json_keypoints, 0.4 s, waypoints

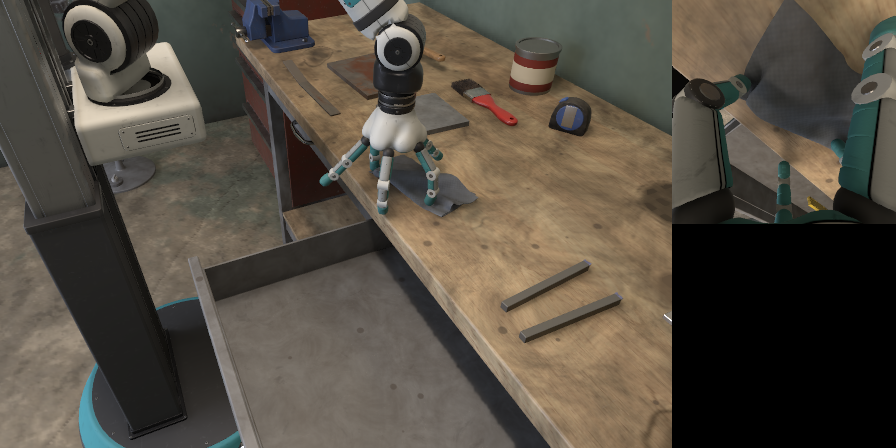R 441 -287 168, -3 -1 -100, -5 -100 1, 126, tips 0 -71 147, 113 -37 129, 44 61 147, -40 55 147, -111 -36 131. Camera 67 -951 702, 29 72 -63, 92 -39 -3
{"arm": {"points": [443.9, -285.4, 288.1, 444.3, -213.9, 167.2, 437.5, -359.7, 169.1], "thumb": [0.0, -70.5, 146.6], "index": [113.1, -36.9, 128.8], "middle": [43.5, 61.0, 146.6], "ring": [-39.6, 54.7, 146.9], "little": [-110.8, -35.7, 131.2]}}

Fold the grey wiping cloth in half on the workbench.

{"arm": {"points": [442.3, -279.6, 284.8, 444.3, -200.0, 164.4, 432.4, -360.0, 165.3], "thumb": [0.0, -79.8, 145.6], "index": [113.0, -36.9, 128.9], "middle": [46.8, 63.9, 145.8], "ring": [-43.2, 59.3, 146.9], "little": [-113.1, -36.6, 128.6]}}
